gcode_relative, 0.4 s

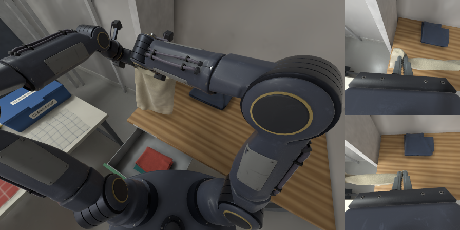R 509 9 1236, 60 -27 -75, -42 -91 0, 4. L 588 176 1234, 60 -28 -75, -42 -91 0, 4. Base. Head 0 55. Camera 45 2 1592, 57 0 -82, 0 -100 0

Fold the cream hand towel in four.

T1 G91 G1 X-26.4 Y-44.4 Z28.5 A-2.1 B-4.0 C1.5 S6.3
T2 G91 G1 X-29.6 Y-43.5 Z29.5 A-1.9 B-4.2 C1.4 S0.0
